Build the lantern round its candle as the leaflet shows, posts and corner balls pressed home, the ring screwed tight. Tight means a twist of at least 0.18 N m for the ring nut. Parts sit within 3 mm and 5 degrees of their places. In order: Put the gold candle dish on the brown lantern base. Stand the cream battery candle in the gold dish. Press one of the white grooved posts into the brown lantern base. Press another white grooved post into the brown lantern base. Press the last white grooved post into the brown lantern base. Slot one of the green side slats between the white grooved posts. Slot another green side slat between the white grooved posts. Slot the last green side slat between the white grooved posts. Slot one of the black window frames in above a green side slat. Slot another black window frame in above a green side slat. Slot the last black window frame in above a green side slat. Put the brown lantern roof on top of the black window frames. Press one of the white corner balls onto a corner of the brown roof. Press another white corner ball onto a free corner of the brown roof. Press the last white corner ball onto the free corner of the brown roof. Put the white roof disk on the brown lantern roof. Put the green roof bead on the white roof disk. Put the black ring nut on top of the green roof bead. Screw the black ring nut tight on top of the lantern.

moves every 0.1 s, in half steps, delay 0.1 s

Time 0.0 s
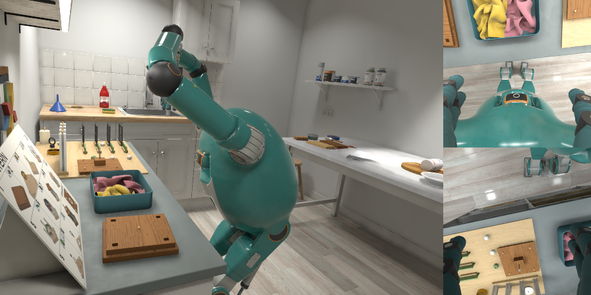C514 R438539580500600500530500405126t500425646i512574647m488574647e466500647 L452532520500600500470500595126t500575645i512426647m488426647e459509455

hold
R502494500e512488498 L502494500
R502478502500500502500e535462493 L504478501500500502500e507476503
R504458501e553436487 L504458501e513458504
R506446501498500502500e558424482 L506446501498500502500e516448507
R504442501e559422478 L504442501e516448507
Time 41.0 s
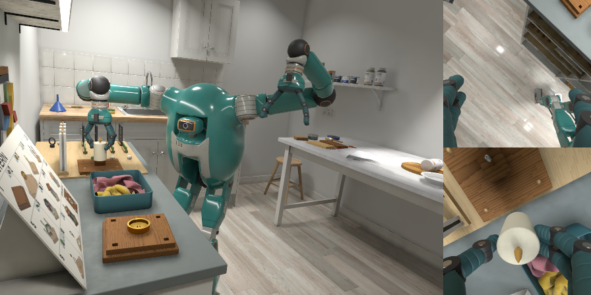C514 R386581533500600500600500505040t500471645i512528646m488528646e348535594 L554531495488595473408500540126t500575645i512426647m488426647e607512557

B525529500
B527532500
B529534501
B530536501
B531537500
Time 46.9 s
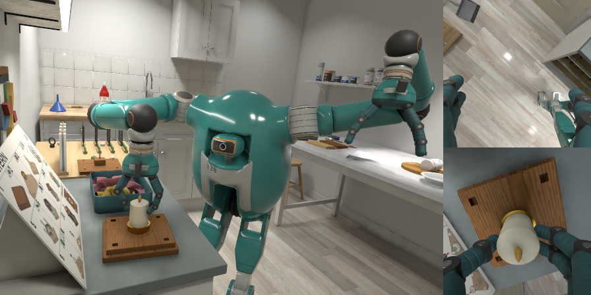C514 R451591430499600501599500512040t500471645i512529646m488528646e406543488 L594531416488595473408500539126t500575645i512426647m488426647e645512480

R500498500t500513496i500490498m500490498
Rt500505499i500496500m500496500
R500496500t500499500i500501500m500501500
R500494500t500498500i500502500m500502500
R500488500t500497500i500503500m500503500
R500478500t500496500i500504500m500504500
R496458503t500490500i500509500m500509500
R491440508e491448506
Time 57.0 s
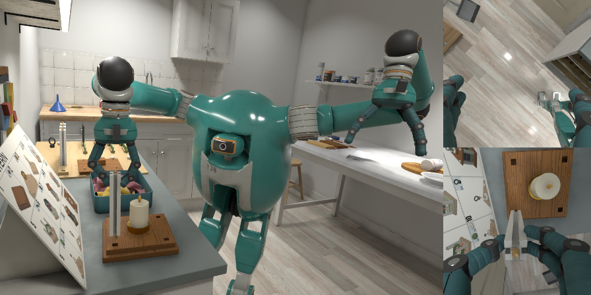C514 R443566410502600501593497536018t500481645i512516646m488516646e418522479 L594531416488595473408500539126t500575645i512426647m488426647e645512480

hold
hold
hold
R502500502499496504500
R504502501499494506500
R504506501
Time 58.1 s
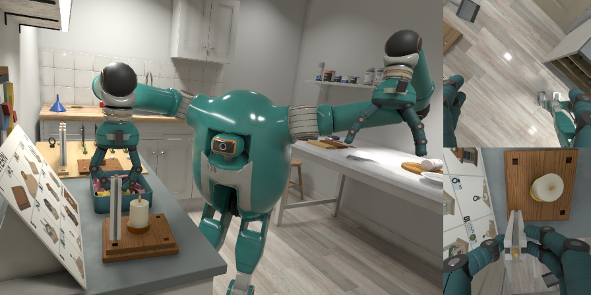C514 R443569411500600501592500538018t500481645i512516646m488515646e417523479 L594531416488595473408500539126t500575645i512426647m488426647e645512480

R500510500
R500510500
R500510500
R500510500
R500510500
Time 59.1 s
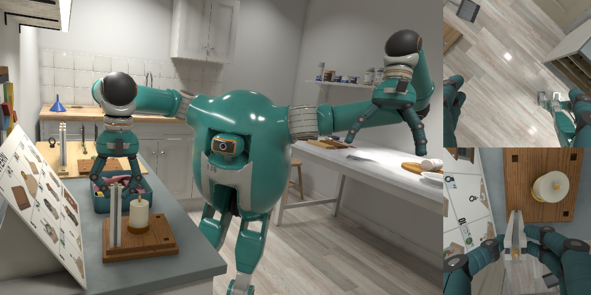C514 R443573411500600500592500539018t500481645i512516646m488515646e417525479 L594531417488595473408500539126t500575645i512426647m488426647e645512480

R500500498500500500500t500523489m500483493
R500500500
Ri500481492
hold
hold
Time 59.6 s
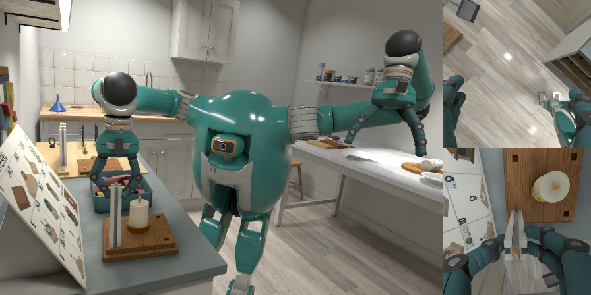C514 R443573411500600500592500539017t500482644i512516646m488515646e417525479 L594531416488595473408500539126t500575645i512426647m488426647e645512480

hold
R500498500
R500496500
Rt500520491i500483493m500485494
Rt500516494i500487495m500488496
Rt500518492i500485494m500487495
Rt500521491i500483493m500485494
Rt500523489i500481492m500483493
hold
Rt500518492i500486494m500487495
R500496500t500506498i500495499m500496499
Rt500499500i500501500m500501500
R500494500t500498500i500502500m500502500
R500492500t500497500i500503500m500503500
R500488500t500496500i500504500m500504500
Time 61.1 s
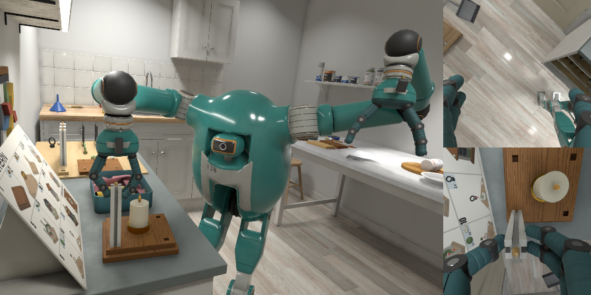C514 R443572410500600500592500539022t500479645i512519647m488518647e417524479 L594531416488595473408500539126t500575645i512426647m488426647e645512480

R498478500t500490500i500510500m500510500
R496456503t500493500
R490440512m500507500
R475448538
R454468564502498500500t500499500m500502500
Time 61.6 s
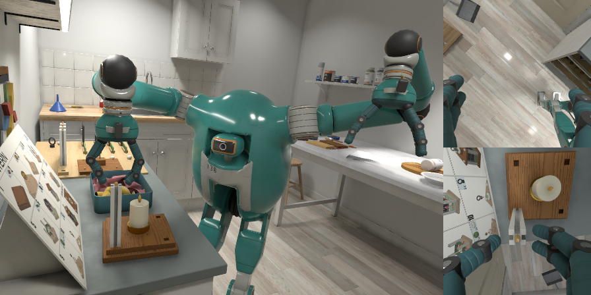C514 R442561412499600500592500539040t500471645i512528647m488528647e414518482 L594531416488595473408500539126t500575645i512426647m488426647e645512480

R437486582
R431496592
R430500596500498500500
R432500595
R430500596
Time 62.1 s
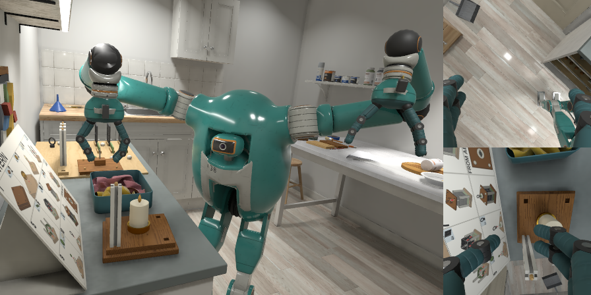C514 R424559436499600500592501540042t500470645i512529647m488529647e394518505 L594531416488595473408500539126t500575645i512426647m488426647e645512480

R428500596502498500500
R428500596
R428498596
R430498596
R432498595502498500500
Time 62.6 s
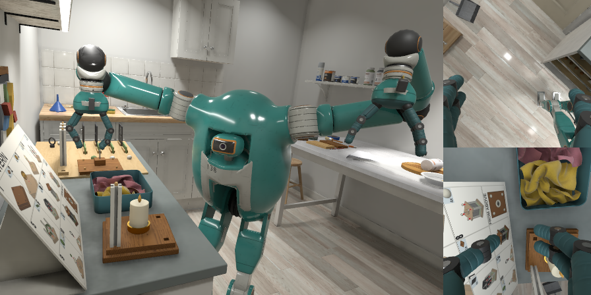C514 R405558463499600500591501541042t500470645i512529647m488529647e384517535 L594531416488595473408500539126t500575645i512426647m488426647e645512480

R429500594
R429500594
R430502596500498500500
R430502596
R430502596
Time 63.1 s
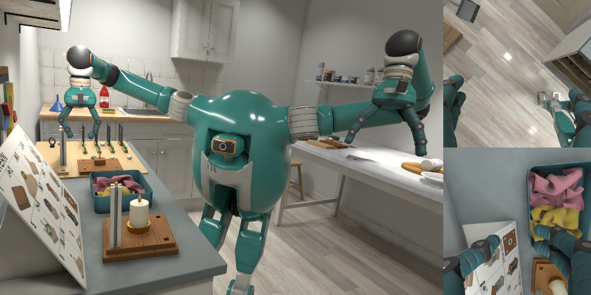C514 R386559489499600500591501542042t500470645i512529647m488529647e387511566 L594531416488595473408500539126t500575645i512426647m488426647e645512480

R430500596502498500500
R430498596e537480572
R430498596e535486564
R427500594e535488554
R427502592500498502500e531490543
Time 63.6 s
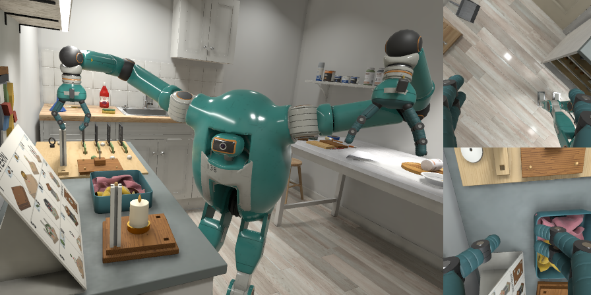C514 R364559518500600500590500543042t500470645i512529647m488529647e398505585 L594531416488595473408500539126t500575645i512426647m488426647e645512480

R427500594
R429498594500498500500
R433500591
R441500579
R453508562
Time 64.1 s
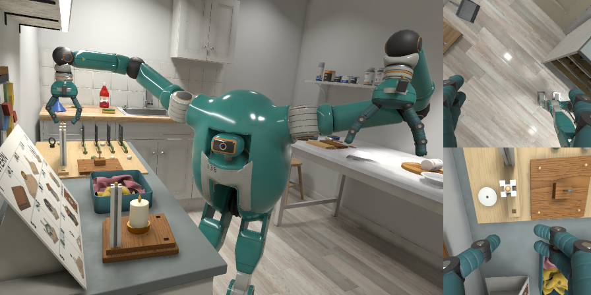C514 R347558541500600500590500545042t500470645i512529647m488529647e403504591 L594531416488595473408500539126t500575645i512426647m488426647e645512480

R470518543e501508506
R484522524
R493522507
hold
R500504500
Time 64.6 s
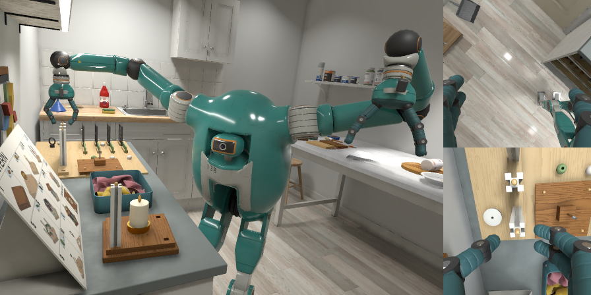C514 R341563549500600500589500545042t500470645i512529647m488529647e403505592 L594531416488595473408500539126t500575645i512426647m488426647e645512480

hold
hold
R502506500500498500500
R502516500
R500528500
R500536500
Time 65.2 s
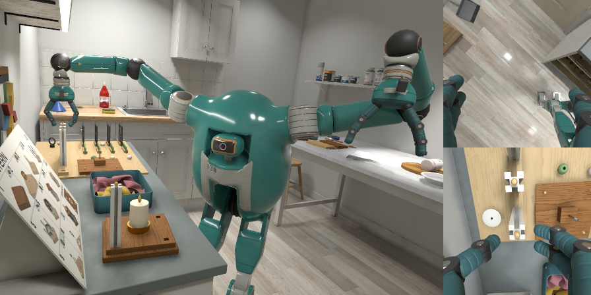C514 R341566549500600500589500545042t500470645i512529647m488529647e403505592 L594531416488595473408500539126t500575645i512426647m488426647e645512480

R500538498
R500536498
R500530500
R500520500
R500510500
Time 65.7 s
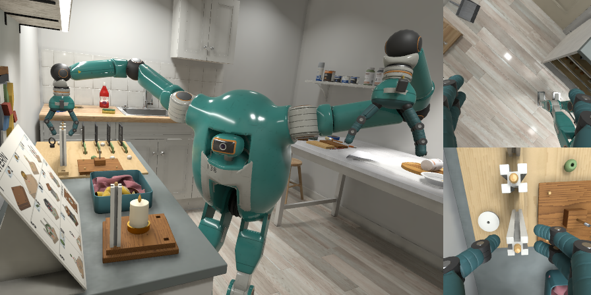C514 R341575549500600500589500545042t500470645i512529647m488529647e402505591 L594531416488595473408500539126t500575645i512426647m488426647e645512480

hold
hold
Rt500503500i500495500m500496500
Rt500504500m500495500
Rt500504500i500495500m500495500
Rt500504500i500495500m500495500
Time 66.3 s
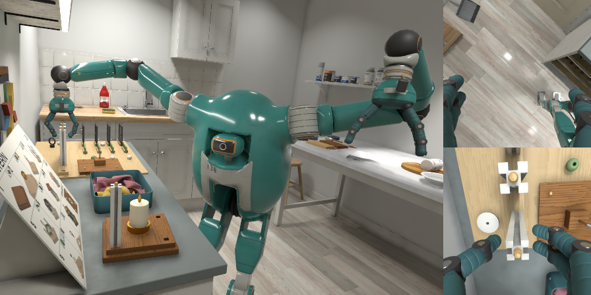C514 R341576549500600500589500545036t500473645i512525647m488526647e402505591 L594531416488595473408500539126t500575645i512426647m488426647e645512480

Rt500504500i500495500m500495500
Rt500504500i500495500m500495500
Rt500504500i500495500m500495500
Rt500504500i500495500m500495500
Rt500504500i500495500m500495500
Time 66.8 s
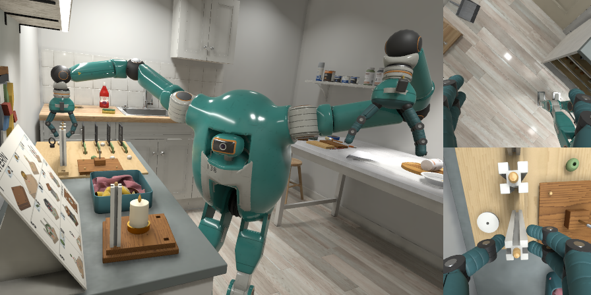C514 R341576549500600500589500545022t500479645i512518647m488518647e402505591 L594531416488595473408500539126t500575645i512426647m488426647e645512480

Rt500499500i500499500m500495500
Rt500504499i500496499m500497499
Rt500514495i500489496m500490496
Rt500523490i500483493m500485493
Rt500524489i500482492m500483492
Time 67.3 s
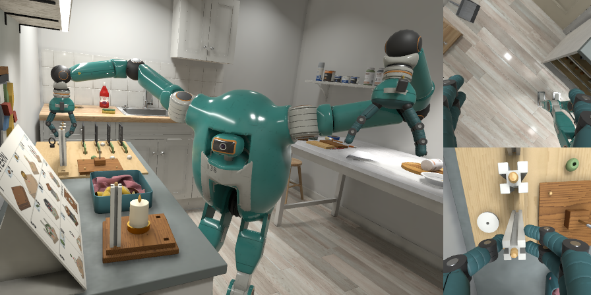C514 R341576549500600500589500545018t500480645i512516647m488515646e402505591 L594531416488595473408500539126t500575645i512426647m488426647e645512480

Rt500524489i500481492m500482492
hold
R500498500
R500490500
R502480500
R507466494
R517456484
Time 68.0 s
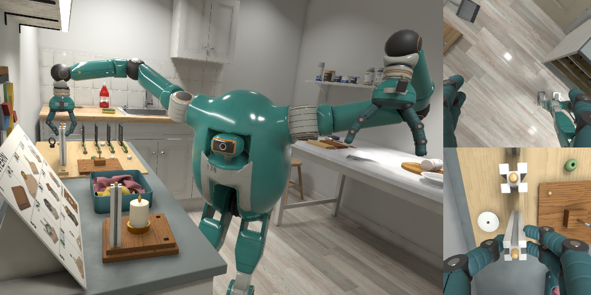C514 R342573549500600500589500545017t500481645i512516646m488515646e403505591 L594531416488595473408500539126t500575645i512426647m488426647e645512480

R538460464e506498509
R560472443500502500500e506500507
R573478428e502498502
R580484423e496498493
R582482420500502498500e489500488
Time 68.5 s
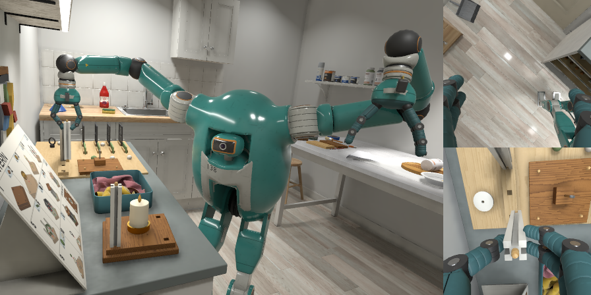C514 R356564535499600500589501545017t500481645i512516646m488515646e404504592 L594531416488595473408500539126t500575645i512426647m488426647e645512480

R582484422e482504479
R580482423500502498500
R580484421
R582484420500502498500
R582484420
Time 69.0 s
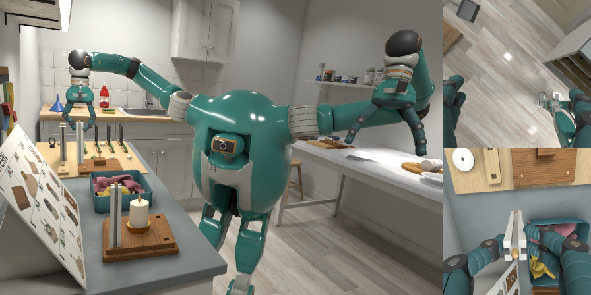C514 R378559513500600500590500543017t500481645i512516646m488515646e397505583 L594531416488595473408500539126t500575645i512426647m488426647e645511480

R582482422500502498500
R580482423500502498500
R582484420500502498500
R581486418500502498500
R579484419e475520385
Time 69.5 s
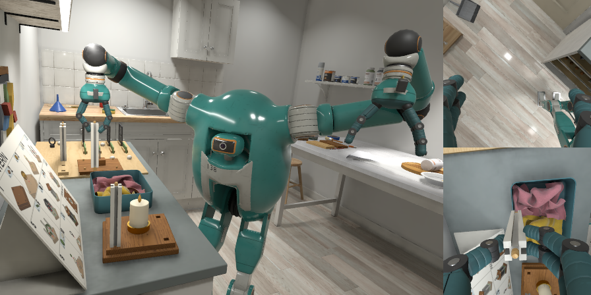C514 R401555492500600501591499542017t500481645i512516646m488515646e386511560 L594531416488595473408500539126t500575645i512426647m488426647e645511480

R580484421500502500500
R580484421500504500500
R582484420
R580484423500502498500
R582484422e532484394
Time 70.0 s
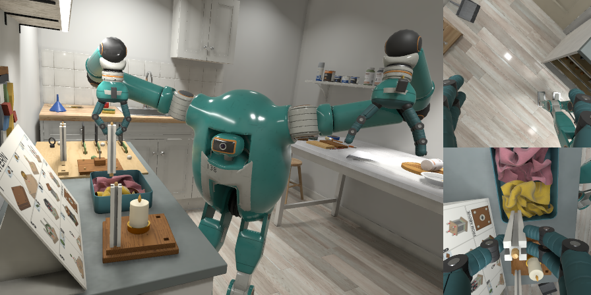C514 R423550469501600501592499540017t500481645i512516646m488515646e386514526 L594531416488595473408500539126t500575645i512426647m488426647e645512480

R582484422e541474402
R582482420500502500500e551466408
R580482421e558464415
R578486423498502498500e563474418
R580488423498502498500
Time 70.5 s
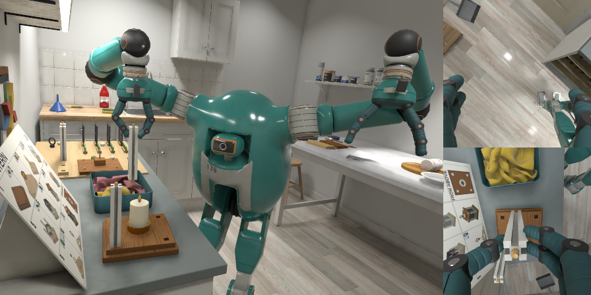C514 R445546448501600502592498538017t500481645i512516646m488515646e401506501 L594531416488595473408500539126t500575645i512426647m488426647e645512480

R579494425
R577512427500502500500
R570532431
R558558441
R546574454498502498500
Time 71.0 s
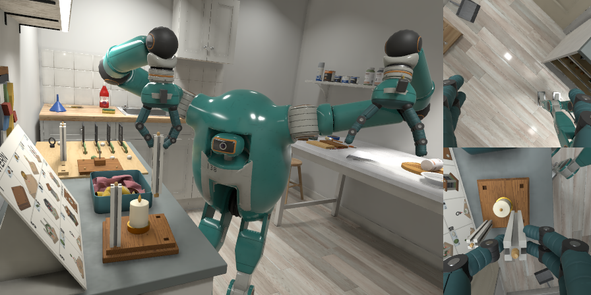C514 R465549428501600502593498537017t500481645i512516646m488515646e420508482 L594531416488595473408500539126t500575645i512426647m488426647e645511480

R532574469
R521562482
R511544492
R504526497
R498512500
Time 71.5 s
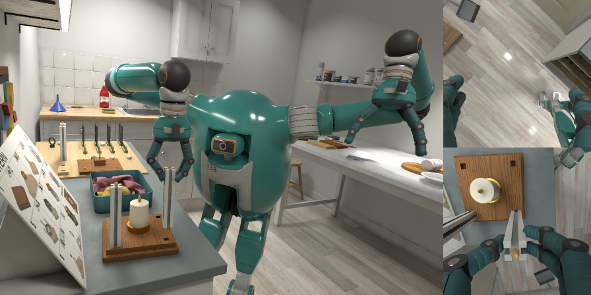C514 R472566422502600501593498536017t500481645i512516646m488515646e423516477 L594531416488595473408500539126t500575645i512426647m488426647e645511480

R498506500
hold
hold
hold
R502500500500498502500
R502502502501496504500
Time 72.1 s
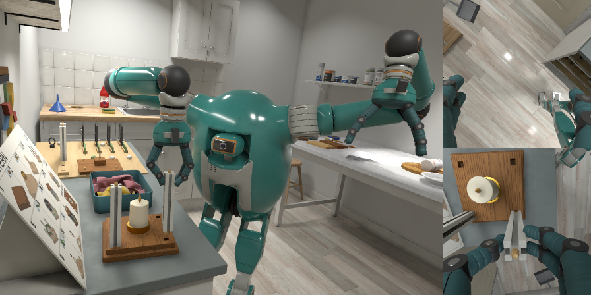C514 R472567422501600501593498536017t500481645i512516646m488515646e423516477 L594531416488595473408500539126t500575645i512426647m488426647e645511480

R504504501501496504500
R502508500
R500510500
R500512500
R500512500
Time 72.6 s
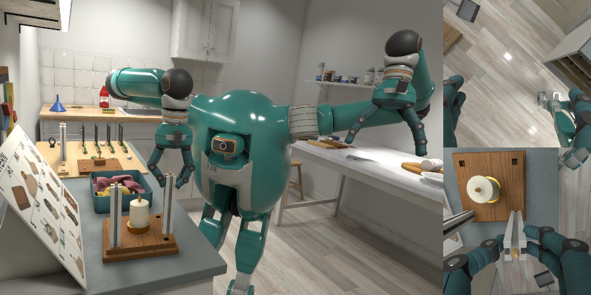C514 R472569422500600501593500538017t500481645i512516646m488515646e423517477 L594531416488595473408500539126t500575645i512426647m488426647e645511480

R500512500
R500512500
R500512502
R500512502
R500510500
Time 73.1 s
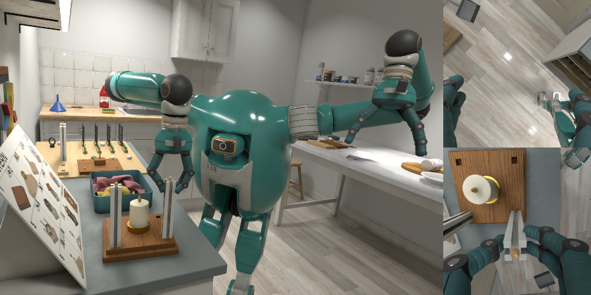C514 R472572422500600501593500538017t500481645i512516646m488515646e423518477 L594531416488595473408500539126t500575645i512426647m488426647e645511480

R500510498
R500510500
R498512500
R498516500
R500518500
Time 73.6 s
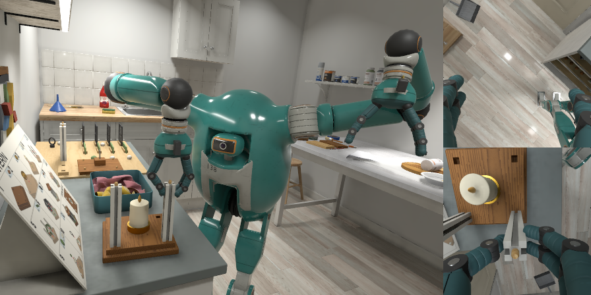C514 R472574422500600501593500538017t500481644i512516646m488515646e423519477 L594531417488595473408500539126t500575645i512426647m488426647e645511480

R500500500500500500500
hold
hold
hold
hold
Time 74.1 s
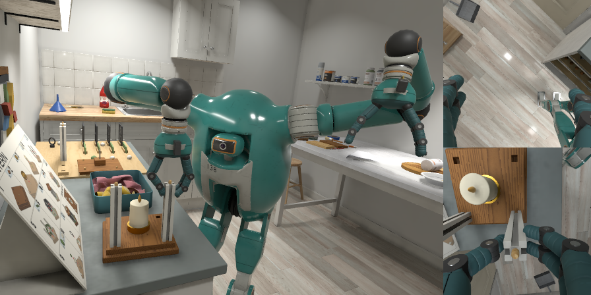C514 R472574422500600501592500538017t500481644i512516646m488515646e423519477 L594531416488595473408500539126t500575645i512426647m488426647e645511480

hold
R500498502
R500496502
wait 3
R498496500t500512495i500490496m500491497
R498494500t500499500i500499500m500499500
R500494500t500498500i500501500m500501500
R500492500t500498500i500503500m500502500
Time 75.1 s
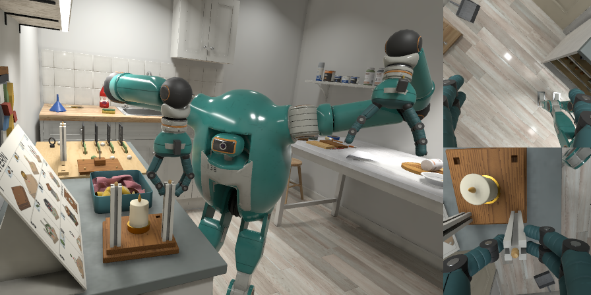C514 R472573422500600501592500538021t500479645i512517647m488517647e423519477 L594531416488595473408500539126t500575645i512426647m488426647e645511480

R500486500t500497500i500503500m500503500
R500478500t500492500i500510500m500510500
R498458500t500491501i500510500m500511500
R491442506t500495501
R473446526t500498500
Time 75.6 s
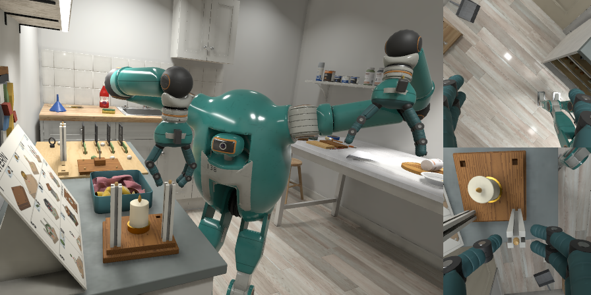C514 R472564422500600501592500538040t500470646i512527647m488527647e423514478 L594531416488595473408500539126t500575645i512426647m488426647e645511480

R453462548
R436482566
R426496576502498500500
R422502579
R422500581
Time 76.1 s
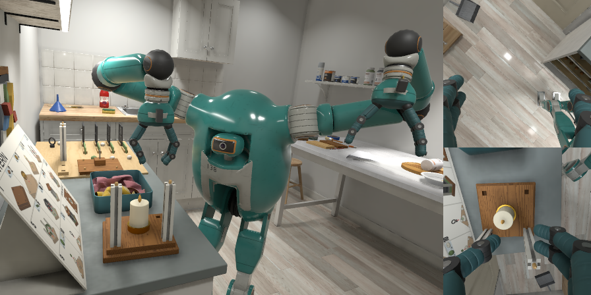C514 R452559442500600501592500539041t500470645i512529647m488529647e404512494 L594531416488595473408500539126t500575645i512426647m488426647e645511480

R421500583500498500500
R421500583
R421500581
R421500581
R421500581502498502500
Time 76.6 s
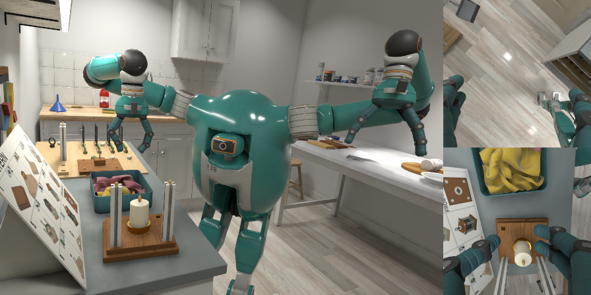C514 R433559463500600500592500540041t500470645i512529647m488529647e388513521 L594531416488595473408500539126t500575645i512426647m488426647e645511480

R420500579
R420500579502498500500
R422500581
R421498581
R419498582
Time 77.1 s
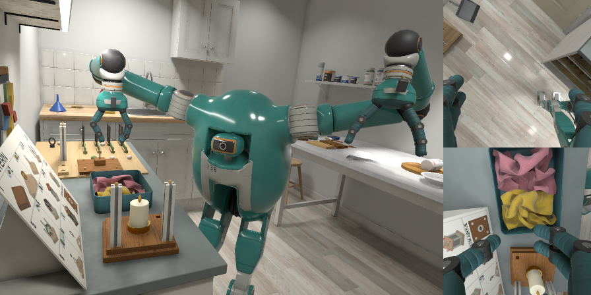C514 R411559485500600500591500541041t500470645i512529647m488529647e385511554 L594531416488595473408500539126t500575645i512426647m488426647e645511480

R419498582500498500500
R421498581
R420498579e537490591
R420500579500498502500e539494580
R421500581e539496570
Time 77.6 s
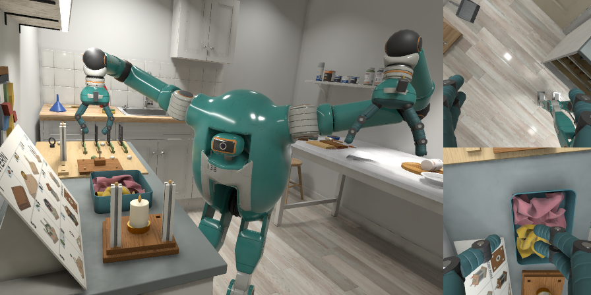C514 R387558510500600500591500543041t500470645i512529647m488529647e394508581 L594531416488595473408500539126t500575645i512426647m488426647e645511480

R421500583
R421500581
R422502579502498500500
R420500579e525502532
R421500581500498502500e519504525
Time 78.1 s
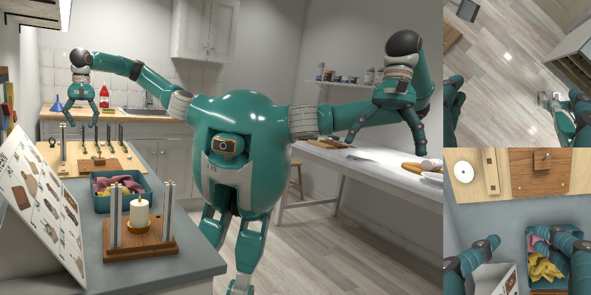C514 R367558530501600500590499543041t500470645i512529647m488529647e404507594 L594531416488595473408500539126t500575645i512426647m488426647e645511480

R421500581e514502520
R421500581e508500511
R421500581500498502500e503502504
R421500581e497504496
R426498576e490504490
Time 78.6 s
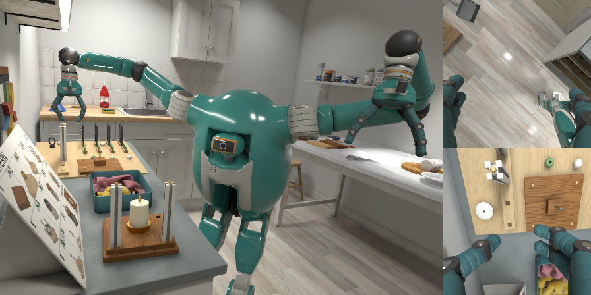C514 R345558552500600500590500544041t500470645i512529647m488529647e405508597 L594531416488595473408500539126t500575645i512426647m488426647e645511480

R434500566
R449510549
R466520531502498502500
R482522514
R495520505
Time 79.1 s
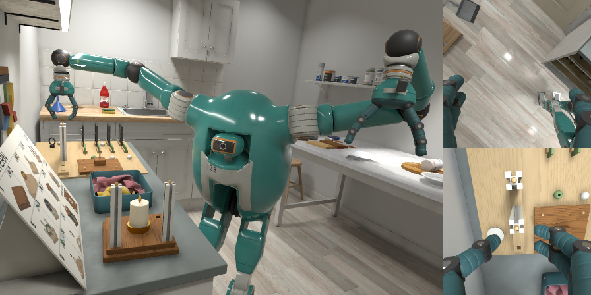C514 R333562565500600500589500545041t500470645i512529647m488529647e402509593 L594531416488595473408500539126t500575645i512426647m488426647e645512480

R500512500
hold
hold
hold
R500508500
R500516500
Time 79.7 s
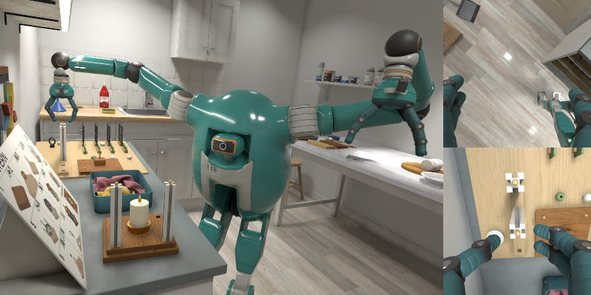C514 R333563565499600501589500545041t500470645i512529647m488529647e402509594 L594531416488595473408500539126t500575645i512426647m488426647e645512480

R500526500
R502536500498500498500
R502540500
R500538500
R500530500e499508504
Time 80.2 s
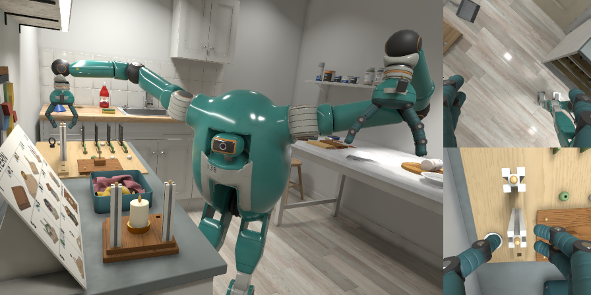C514 R334572565500600499589500545041t500470645i512529647m488529647e402509594 L594531416488595473408500539126t500575645i512426647m488426647e645512480

R500520500
R500510500
hold
hold
hold
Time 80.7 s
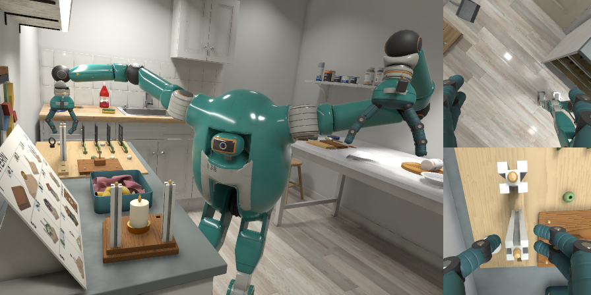C514 R334576564500600499589500545041t500470645i512529647m488529647e402510594 L594531416488595473408500539126t500575645i512426647m488426647e645511480

Rt500504500i500494500m500495500
hold
Rt500504500m500495500
Rt500504500i500494500m500495500
Rt500504500i500494500m500495500
Rt500504500i500494500m500495500
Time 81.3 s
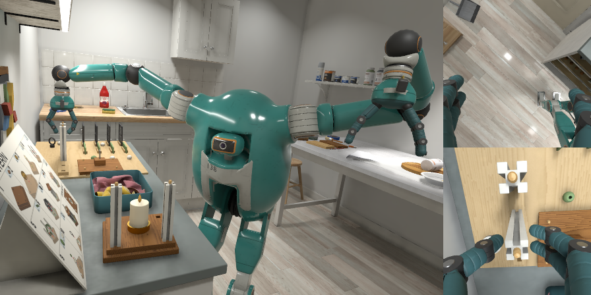C514 R334576564500600499589500545029t500475645i512521647m488523647e402510594 L594531416488595473408500539126t500575645i512426647m488426647e645511480

Rt500504500i500494500m500495500
Rt500504500i500494500m500495500
Rt500499500i500499500m500495500
Rt500499500m500495500
Rt500506498i500494498m500497499
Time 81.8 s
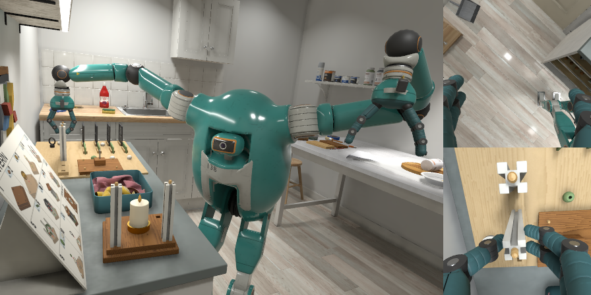C514 R334576564500600499589500545022t500478646i512516647m488517647e402510594 L594531416488595473408500539126t500575645i512426647m488426647e645511480

Rt500517494i500487495m500491496
R500496500t500525489i500481492m500485493
R500486500t500525489i500480492m500483493
R503470495i500480491
R510456488m500483493
